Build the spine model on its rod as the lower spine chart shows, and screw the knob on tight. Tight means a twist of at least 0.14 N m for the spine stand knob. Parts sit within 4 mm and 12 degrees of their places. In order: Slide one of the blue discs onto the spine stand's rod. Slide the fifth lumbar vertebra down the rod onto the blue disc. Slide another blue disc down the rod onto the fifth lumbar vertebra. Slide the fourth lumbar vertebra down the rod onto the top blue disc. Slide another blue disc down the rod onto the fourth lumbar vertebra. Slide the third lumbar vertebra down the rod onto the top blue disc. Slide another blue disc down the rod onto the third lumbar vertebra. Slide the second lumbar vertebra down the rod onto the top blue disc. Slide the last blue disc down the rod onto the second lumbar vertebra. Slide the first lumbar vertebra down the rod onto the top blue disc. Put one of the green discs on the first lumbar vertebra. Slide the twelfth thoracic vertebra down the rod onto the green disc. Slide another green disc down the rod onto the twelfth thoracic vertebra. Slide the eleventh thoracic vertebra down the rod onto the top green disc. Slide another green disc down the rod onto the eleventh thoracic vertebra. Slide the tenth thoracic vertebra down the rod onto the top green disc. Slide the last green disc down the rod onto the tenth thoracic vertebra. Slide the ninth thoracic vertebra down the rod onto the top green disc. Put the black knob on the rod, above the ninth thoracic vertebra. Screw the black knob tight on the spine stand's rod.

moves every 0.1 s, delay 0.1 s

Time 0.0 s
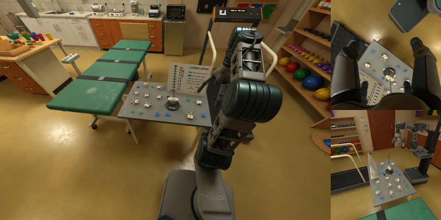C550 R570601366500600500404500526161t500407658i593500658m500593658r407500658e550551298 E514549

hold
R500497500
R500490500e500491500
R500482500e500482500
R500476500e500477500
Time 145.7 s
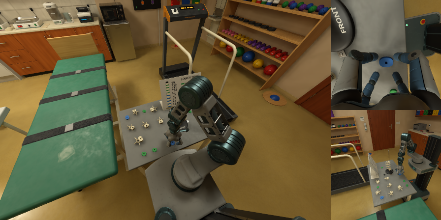C552 R514706336500600500443500418062t500460658i540500658m500541658r460500657e527571325 E478552

hold
R499502499
R499506499500499500500
R499511499500498500500
R499515499500498500500
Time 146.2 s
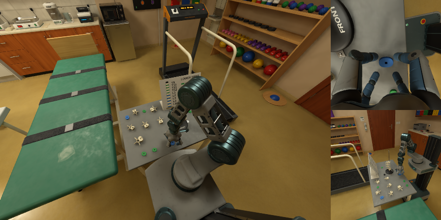C552 R514708336500600500444500417062t500460658i540500658m500541658r460500657e525573326 E478552

R499512499e495511502
R500507500501499500500
hold
R500501500
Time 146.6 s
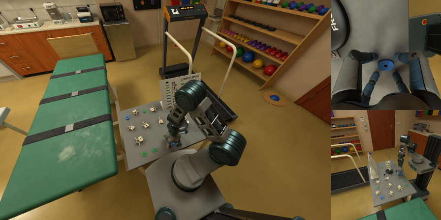C552 R513713336500600500445500416062t500460658i540500658m500540657r460500657e523577327 E478552

hold
hold
R500501500500500500500t500505500i495500500m500495500r505500500
hold
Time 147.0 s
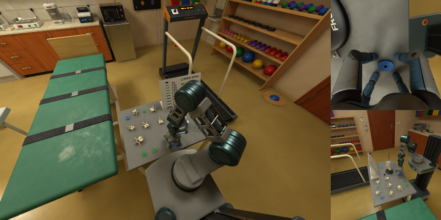C552 R514713335500600500445500416058t500462658i539500658m500539658r462500657e523577326 E478552

Rt500505500i495500500m500495500r505500500
Rt500505500i495500500m500495500r505500500
Rt500505500i495500500m500495500r505500500
Rt500505500i495500500m500495500r505500500
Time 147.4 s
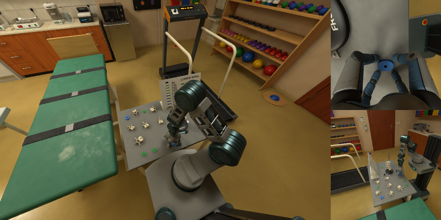C552 R514713335500600500445500416048t500467658i534500658m500534657r467500657e523577326 E478552

Rt500505500i495500500m500495500r505500500
Rt500505500i495500500m500495500r505500500
Rt500505500i495500500m500495500r505500500
Rt500501500i495500500m500495500r505500500
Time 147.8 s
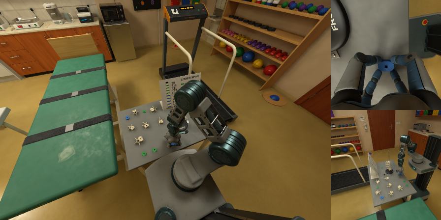C552 R514713335500600500445500416038t500472658i529500658m500530658r471500658e523577326 E478552

Rt500502499i497500499m500497499r503500499
Rt500506497i492500496m500492496r508500496
Rt500510496i486500494m500486494r514500494
Rt500511495i485500493m500484493r516500493
Rt500510496m500485494
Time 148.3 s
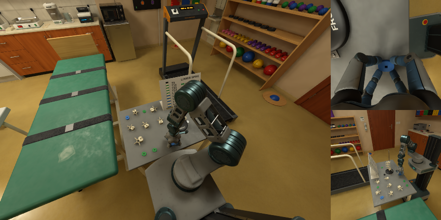C552 R513713335500600500445500416036t500474657i527500657m500528657r473500657e523577326 E478552

R500500500
R500495500i486500494
R500489500
R500480500
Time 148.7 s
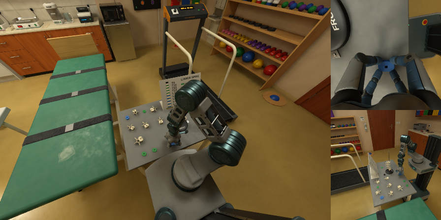C552 R514711335500600500445500416036t500474657i527500657m500528657r473500657e524575325 E478552

R500471500500501500500
R500461500500505500500
R500455500500509500500e530469474
R501451500499513500500e536471469
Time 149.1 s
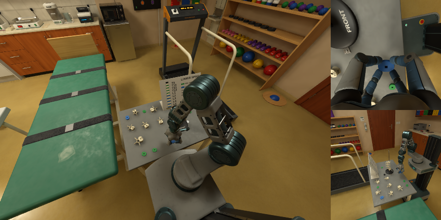C552 R513695335500600501440501420036t500474657i527500657m500528657r473500657e533563317 E478552

R501449500499516500500
R500448501500517500500
R500450502499517499500
R500449502499517499500
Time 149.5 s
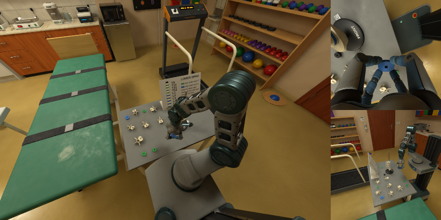C552 R514673336500600501423500436036t500474657i527500657m500528657r473500657e548553304 E478552

R501449502499517500500
R502449501500517500500
R503448503499517500500
R503448504499517499500
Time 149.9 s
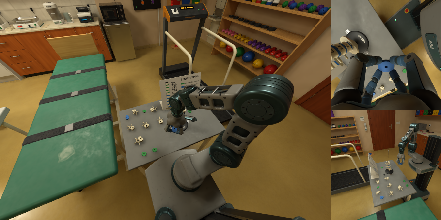C552 R515652336499600501410500456036t500474657i527500657m500528657r473500657e560550293 E478552

R503449506499517499500
R503449506499517499500e509500487
R503449507499517500500
R504450509500518500500
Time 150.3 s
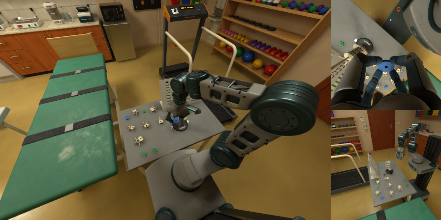C552 R516630339500600500402500480035t500474657i527500657m500528657r473500657e564549287 E478552

R505451513500518500500
R506452517499517499500
R507453520499517499500
R510457526500517499500
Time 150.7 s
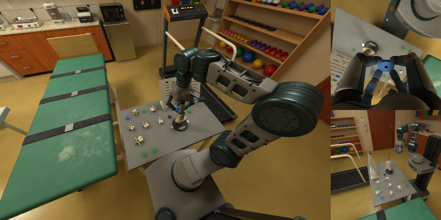C552 R519610345500600500400500504035t500474657i527500657m500528657r473500657e564549289 E478552

R513461530500517500500
R516466535500517500500
R517474540500517500500
R519486545500517499500
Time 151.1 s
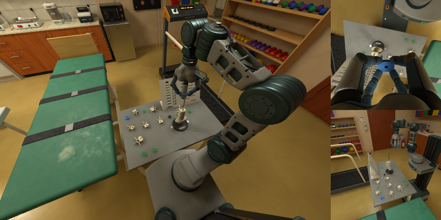C552 R525595359499600500404499528035t500474657i527500657m500528657r473500657e559550298 E478552

R519497546500515499500
R516513541500509499500
R513525533
R509530521
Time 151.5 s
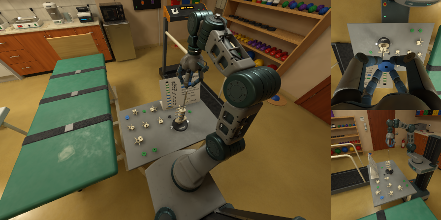C552 R532599375500600499409500541035t500474657i527500657m500528657r473500657e556551309 E478552

R504528511
R501521504t500509497m499485494
R501513502
Rm499485494
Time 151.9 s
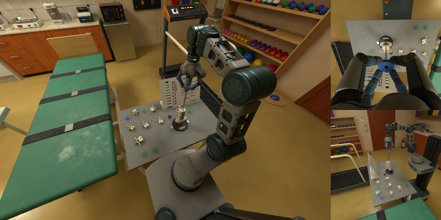C552 R533608378500600499409501542035t500474657i527500657m500528657r473500657e556552310 E478552

R500502500m499485494
R500500499501500500500m499485494
Rm499485494
Ri487500495m499485494
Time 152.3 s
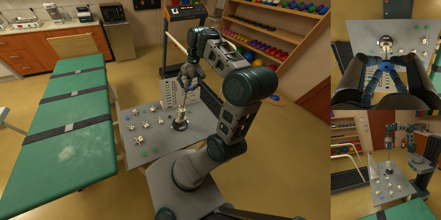C552 R533608378500600500409500542035t500474657i527500657m500528657r473500657e556552310 E478552

Rm499485494
Rm499485494
Rm499485494
Rm499485493
R499501501m499485493
R498502501m498485494
R498503501m498485494
Rm498485494
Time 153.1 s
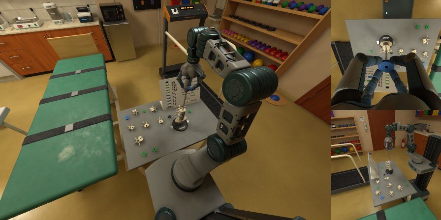C552 R533609378500600500409500542035t500474657i527500657m500528657r473500657e556552310 E478552

R499502500m498485494
R499502500m498485494
R499503500m498485494
R500503500m498485494
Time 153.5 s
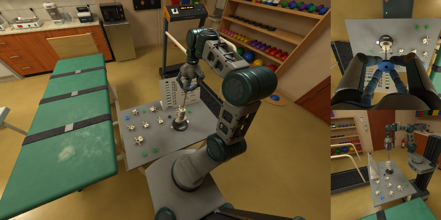C552 R533610378500600500409500541035t500474657i527500657m500528657r473500657e556552310 E478552

R500503500m498485494
R500502500m498485494
R500502501m498485494
R500503500m498485494
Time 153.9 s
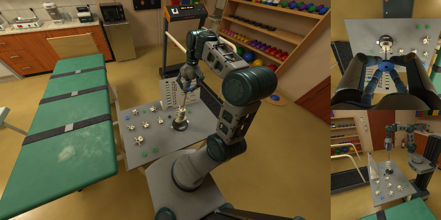C552 R533611378500600500409500541035t500474657i527500657m500528657r473500657e556552310 E478552

Rm498485494
R500501500m498485494
Rm498485494
Rm498485494
Rm498485494r516500493
Rm498485494
R500501500m498485494
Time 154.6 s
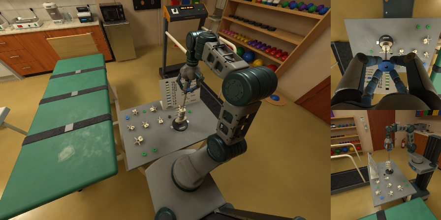C552 R533612378500600500409500542035t500474657i527500657m500528657r473500657e556552310 E478552

R500503501m498485494
R500504501m498485494
R500504500m498485494
R500504500m498485494
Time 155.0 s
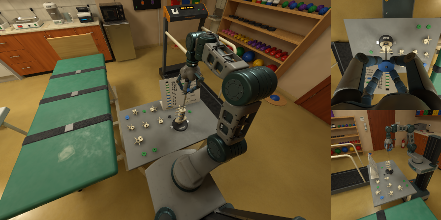C552 R533613378500600500409500542035t500474657i527500657m500528657r473500657e556552310 E478552

R500503500m498485494
R500504501m498485494
R499504501m498485494
R499504500m498485494
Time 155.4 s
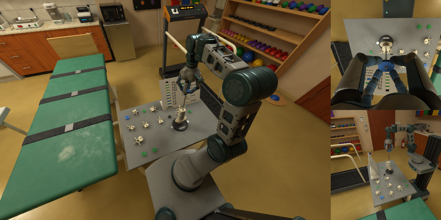C552 R533615378500600500409500541035t500474657i527500657m500528657r473500657e556552310 E478552

R499504500m498485494
R499504501m498485494
R499503501m498485494
R499504501m498485494
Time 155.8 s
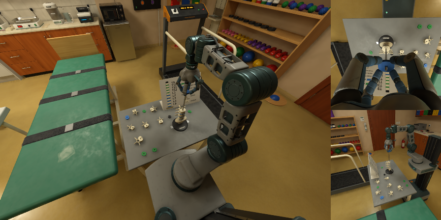C552 R533616378500600500409500542035t500474657i527500657m500528657r473500657e556552310 E478552

R499504501m498485494
Rm498485494
Rm498485494
Rm498485494
Rm498485494
Rm498485494
R499502501m498485494
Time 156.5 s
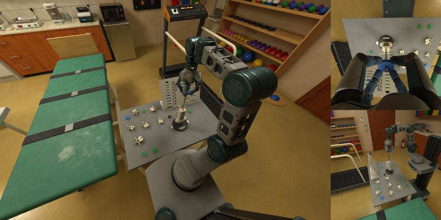C552 R533617378500600500409500542035t500474657i527500657m500528657r473500657e556552310 E478552

R499504500m498485494
R499507500m498485494
R499511500m498485494
R499514500m498485494
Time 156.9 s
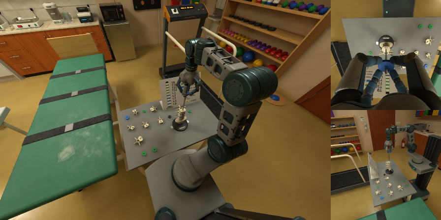C552 R533620378500600500409500542035t500474657i527500657m500528657r473500657e556552310 E478552

R499517500m498485494
R500518500m498485494
R500518500m498485494
R500516500m498485494
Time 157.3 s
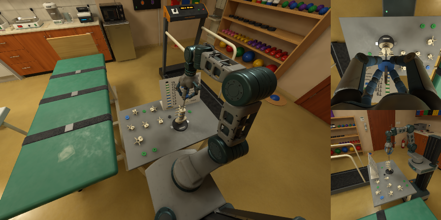C552 R533627378500600500409500542035t500474657i527500657m500528657r473500657e556553310 E478552

R501514500m498485494
R500511500m498485494
R500507500m498485494
R499504500m498485494
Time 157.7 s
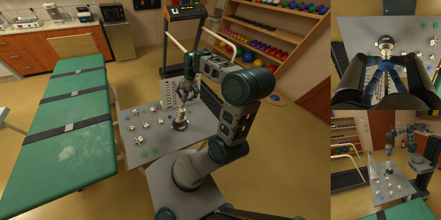C552 R533632378500600500409500542035t500474657i527500657m500528657r473500657e556553311 E478552

Rm498485494
Rm498485494
R500500500m498485494
Rm498485494
Ri493500497m498486494r510500496
Rt500498501i503500502m498496500r500500501
Rt500480506i536500507m499522507r470500508
Rt500450505i567500499m500542507r426500497
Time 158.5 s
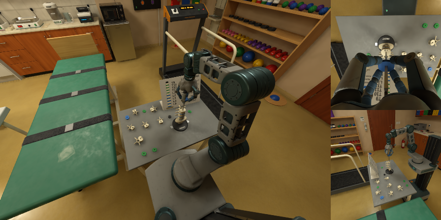C552 R533633378500600500409500542038t500472658i530500658m500528658r472500658e556553311 E478552

Rt500446501i581500485m500555502r417500486
Rt500462497i559500481m500545496r439500480
Rt500477494i532500484m500530493r470500484
Rt500488496i514500490m500516495r486500490
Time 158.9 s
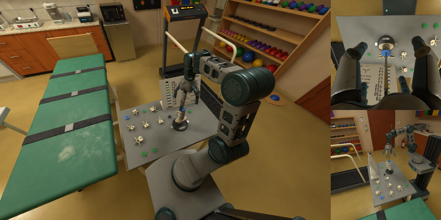C552 R533633378500600500409500542147t500417661i609500649m500582662r391500649e556553311 E478552

Ri511500491r489500492
R500499500t500503499i509500493m500497499r491500493
R500496500t500511499m500489499
R500492500t500511500
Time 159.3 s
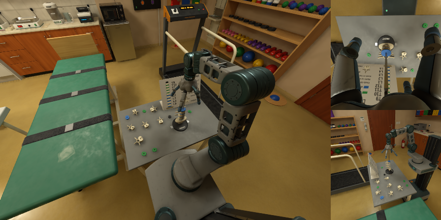C552 R533632378500600500409500542161t500411658i623500639m500590658r377500640e556553311 E478552

R500485500t500511500m500490499
R500479500t500512500m500489500
R500473499t500512500m500488500
R500469499t500511500m500488500
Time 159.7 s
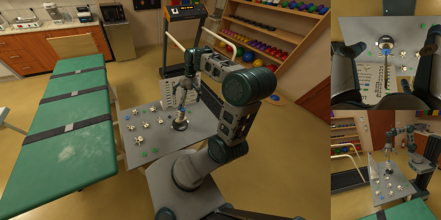C552 R533624378500600500409500542127t500428658i624500638m500574658r376500638e556552310 E478552

R498465499t500512500m500489500
R497464499499499500500t500512500m500488500
R495465498499493500500t500512500m500488500
R493466497500486500500t500512500m500488500
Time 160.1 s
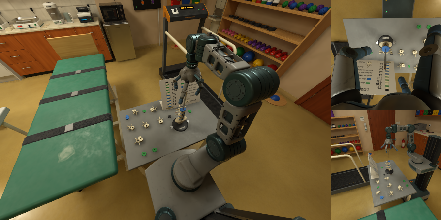C552 R532611377500600500408500540103t500441658i624500638m500562658r376500638e556551309 E478552

R488468495500482500500t500512500m500488500
R482472493500481500500t500505500m500488500
R475482490499481500500t500505500m500495500
R471492487499482500500m500495500
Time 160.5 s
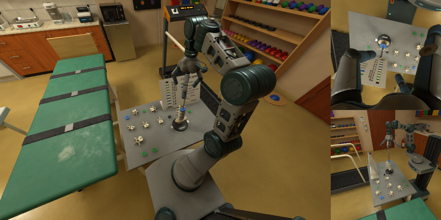C552 R526598375500600501401500515078t500452658i624500638m500549658r376500638e553551310 E478552

R468499486500482500500t500504499i499500501m500496499
R468504486500482500500t500507498i497500502m500490498r502500502
R469509486500481500500t500503499i499500500m500496499r500500499
R470513487500481500500t500498501i501500499m500501501
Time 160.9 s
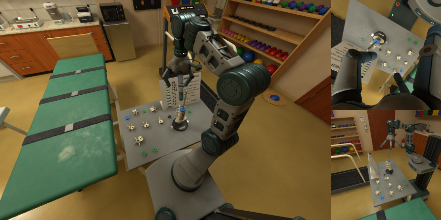C552 R513598369500600500401500489065t500459656i622500639m500542657r377500639e550550310 E478552

R470514487500482500500m500503501
R471515487500482500500
R471515488500481500500e490503502
R472516488500481500500e490502502
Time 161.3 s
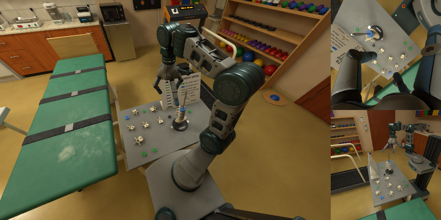C552 R499605363500600500409500459070t500455658i624500638m500544657r376500638e547550311 E478552

R472518488500482500500e490501502
R472519487500482500500e490500502
R473519487500482500500e489501503
R474518488500482500500
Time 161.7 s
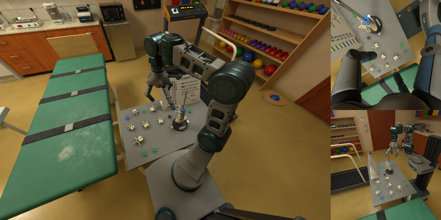C552 R489611359500600500421500439070t500455658i624500638m500544657r376500638e543551313 E478552

R476520489500482501500
R476522490500482501500
R476524490500481500500
R476524490500482500500
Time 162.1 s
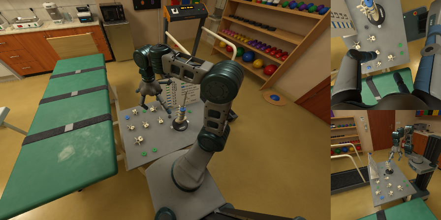C552 R478620355500600500440500420070t500455658i624500638m500544657r376500638e537552315 E478552

R476525490500482501500
R478524490500482501500
R480526491500481501500
R481527492500481501500
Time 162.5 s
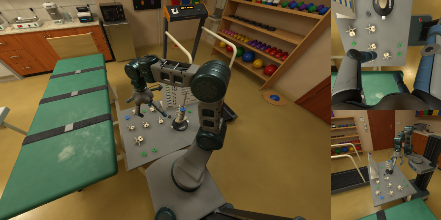C552 R469631350500600500464500407070t500455658i624500638m500544657r376500638e530553317 E478552

R482529492500482500500
R483530492501482500500
R484531492501482501500e483510502
R485531493500482501500
